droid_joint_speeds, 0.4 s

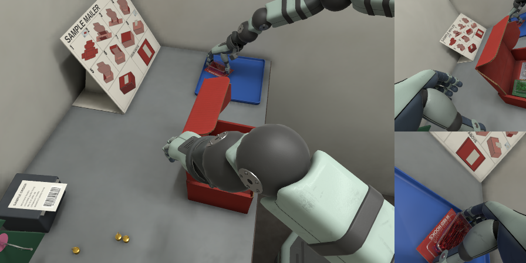R joints 78 40 54 42 21 0 -48, 627 -464 784, 0 0 -100, 93 -38 0, 74, tips 13 -5 105, 18 85 106, 3 80 105, -11 79 102. L joints 83 51 118 85 70 -5 -91, 571 209 1052, -4 -19 -98, -79 60 -9, 70, tips 12 2 105, 18 -80 105, 3 -81 105, -11 -81 102. Torso joints 773. Base. Camera 507 538 1504, 13 -67 -73, -98 -21 2

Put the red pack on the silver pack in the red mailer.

[0.18, 0.10, -0.03, 0.22, 0.10, 0.06, -0.01, 0.28, -0.001, 0.004, 0.001, 0.000, -0.006, 0.000, 0.000, -0.009, 0.000, 0.002, -0.006, 0.000, 0.00, 0.00, 0.00, 0.00, 0.00, 0.00, 0.00, 0.13, 0.000, 0.000, 0.000, 0.000, 0.000, 0.000, 0.000, 0.000, 0.000, 0.000, 0.000, 0.000, 0.000, 0.000, 0.000, 0.000]
